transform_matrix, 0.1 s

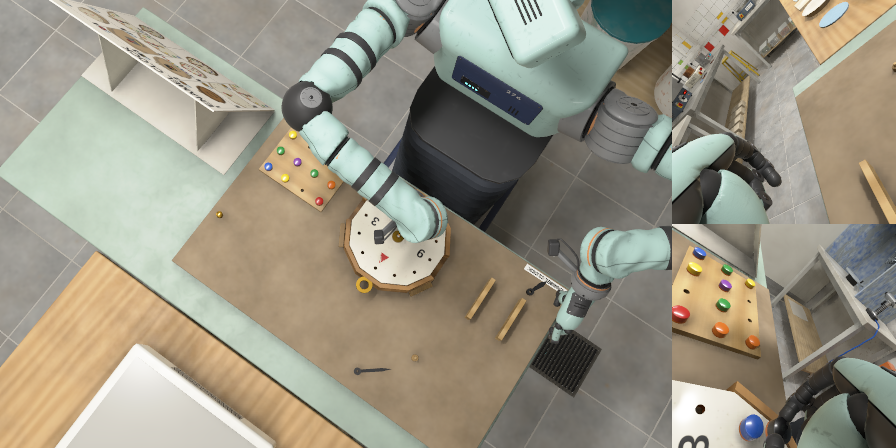R 384 -61 69, 0 -1 -100, -62 -79 1, 7, tips 15 25 91, 15 50 92, 6 38 53. L 420 332 142, 0 0 -100, -94 -33 0, 24, tips 14 -14 90, 13 -65 92, 5 -36 62. Base. Camera 753 43 1289, -21 -13 -97, -57 82 1
right matrix: 0.785 -0.619 0.001 0.384 -0.619 -0.785 -0.011 -0.061 0.008 0.008 -1.000 0.069; gripper: 0.007; thumb: 0.015 0.025 0.091; index: 0.015 0.050 0.092; middle: 0.006 0.038 0.053
left matrix: 0.332 -0.943 0.001 0.420 -0.943 -0.332 0.003 0.332 -0.003 -0.002 -1.000 0.142; gripper: 0.024; thumb: 0.014 -0.014 0.090; index: 0.013 -0.065 0.092; middle: 0.005 -0.036 0.062
base: 0.000 0.000 0.000

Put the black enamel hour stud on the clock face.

right matrix: 0.784 -0.621 -0.001 0.363 -0.621 -0.784 -0.003 -0.016 0.001 0.004 -1.000 0.067; gripper: 0.000; thumb: 0.016 0.035 0.086; index: 0.017 0.040 0.086
left matrix: 0.331 -0.944 0.001 0.421 -0.944 -0.331 0.003 0.333 -0.002 -0.002 -1.000 0.142; gripper: 0.025; thumb: 0.014 -0.013 0.090
base: 0.000 0.000 0.001
